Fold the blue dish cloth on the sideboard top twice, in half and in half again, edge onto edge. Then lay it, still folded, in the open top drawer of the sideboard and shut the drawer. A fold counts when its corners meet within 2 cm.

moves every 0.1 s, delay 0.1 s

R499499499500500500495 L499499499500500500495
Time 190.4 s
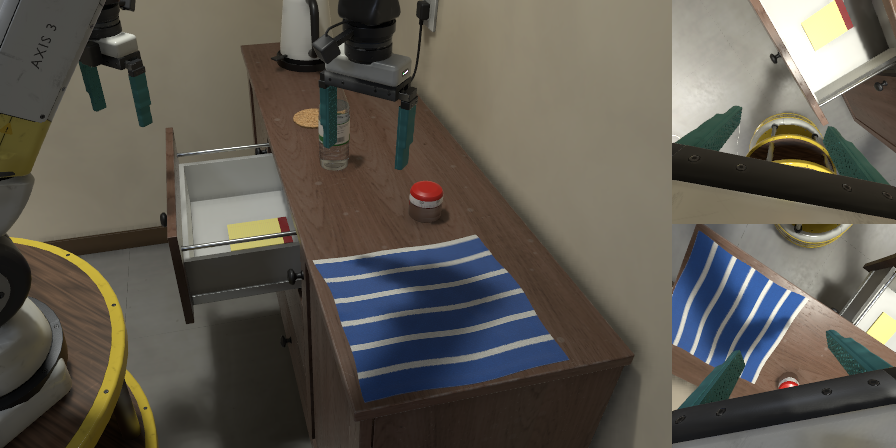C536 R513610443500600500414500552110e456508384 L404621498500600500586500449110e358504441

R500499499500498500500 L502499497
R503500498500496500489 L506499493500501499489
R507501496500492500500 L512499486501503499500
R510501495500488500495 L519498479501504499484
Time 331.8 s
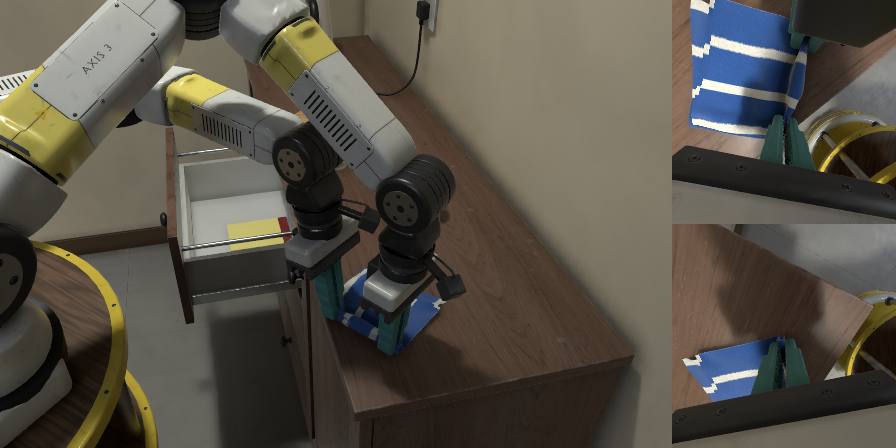C536 R522663396494600503438499421008e461543425 L502662413511599492438501422005e417590461

hold
hold
R502497503 L502498504501501500500
R506490508501501499500 L506492508
R512481513502501498500 L511482513502501498500
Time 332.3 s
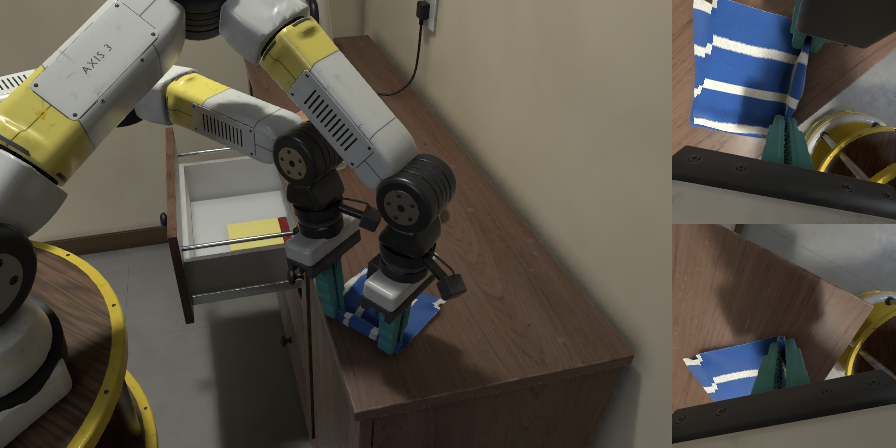C536 R523662397494600504438499422007e461543425 L503662414511599492438501422003e418589460

R516472517502501497500 L516472518503501497500
R519466520503501497500 L520466522503501497500e505486493
R522463523504502497500 L523464524503501496500e506486491
R523464524504502497500 L524464525504502496500e507484489
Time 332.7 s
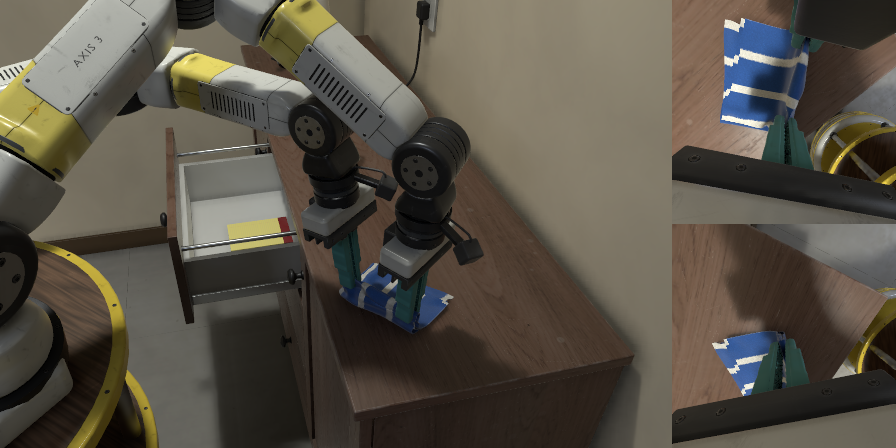C536 R531649406498600508436505423007e458538423 L511650423515599495436506423003e419582458

R523464524504502496500 L524464526505502496500e508483486
R523465525505502495500 L525465526505502495500e509484484
R524467525505503495500 L525466527506503495500e510486483
R522470524505503495500 L524469526506503495500
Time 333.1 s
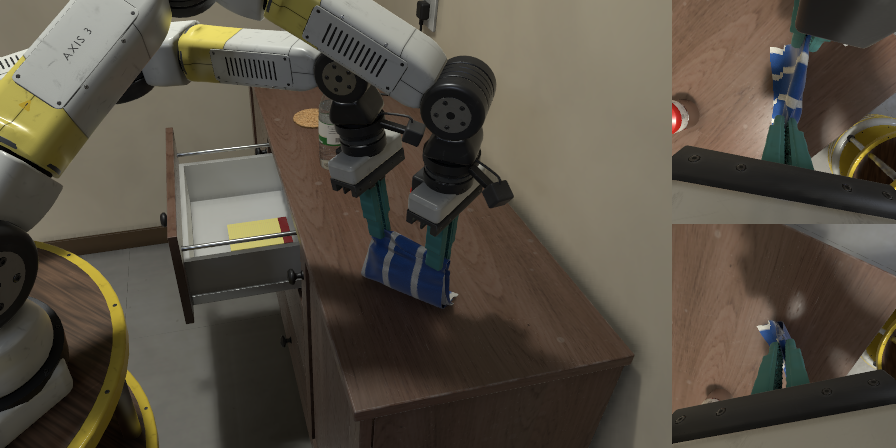C536 R542634417505599514434514426007e457535422 L523634435521598501434515426003e423575451

R520473521505502496500 L522473522505502495500
R515480515504502497500 L516480516504502496500
R509487509503502497500 L510487511503501497500
R503493505 L503493506
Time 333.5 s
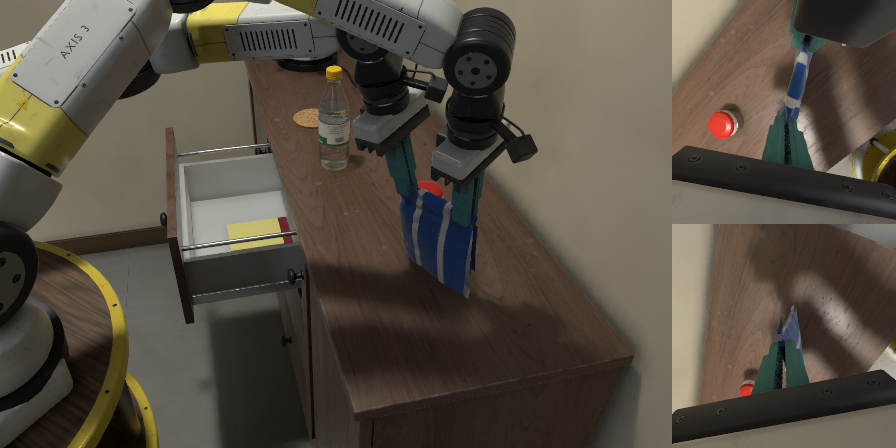C536 R550624425511597520433522429007e458534420 L532624443526596506433523430003e427571444

L499497501501500499500
hold
hold
hold
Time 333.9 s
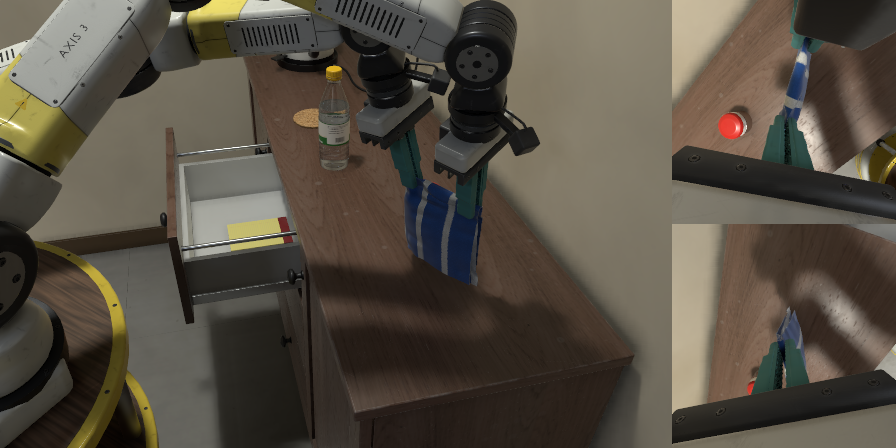C536 R551623426512597521433523430007e458533420 L532623444527596508433525430003e426570444

hold
hold
hold
hold
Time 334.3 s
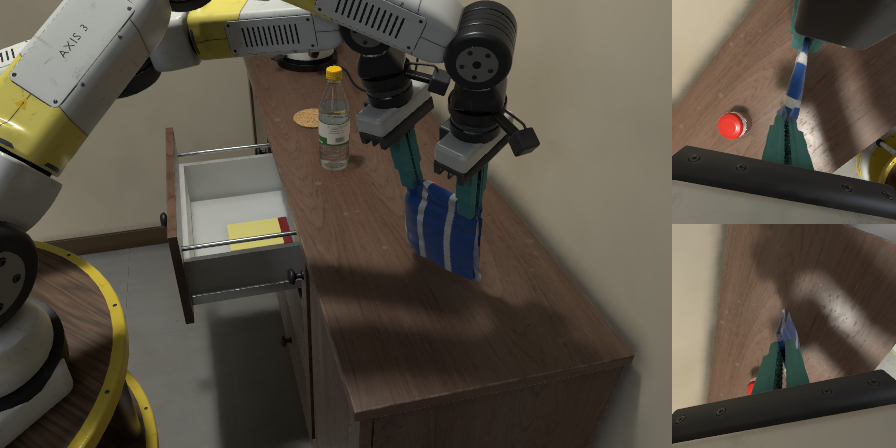C536 R551623426512597521433523430007e458533420 L532623444527596508433525430003e426570444

hold
hold
hold
hold
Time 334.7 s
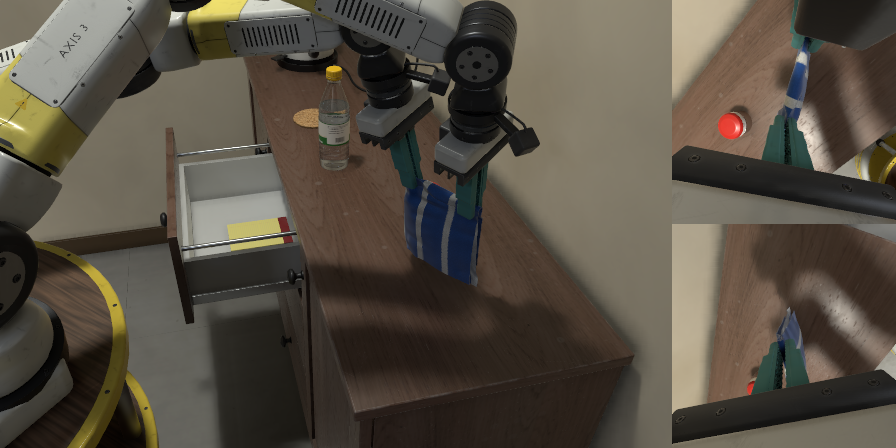C536 R551623426512597521433523430007e458533420 L532623444527596507433524430003e426570444

hold
hold
hold
hold
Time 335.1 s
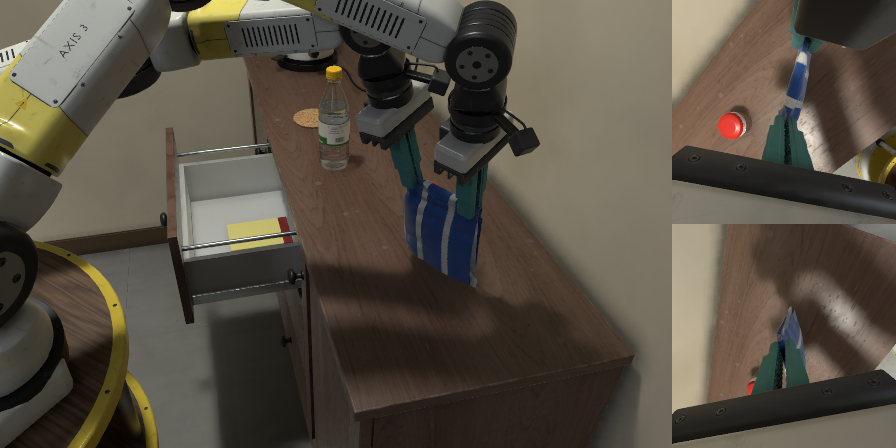C536 R551623426512597521433523430007e458533420 L532623444527596507433524430003e426570444

hold
hold
hold
R499501500 L498502500
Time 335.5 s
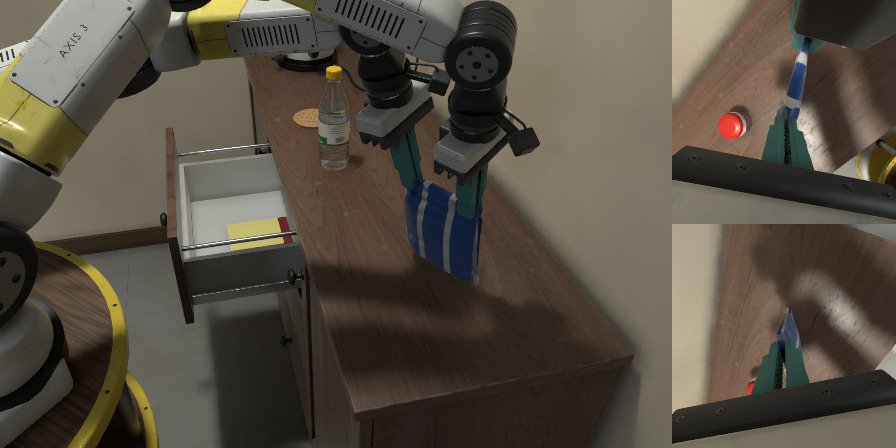C536 R551623426512597521433523430007e458533420 L532623444527596507433524430003e426570444

R499505500 L498505500
R498509499 L498509499
R497512498 L497512498
R496514498 L496514498
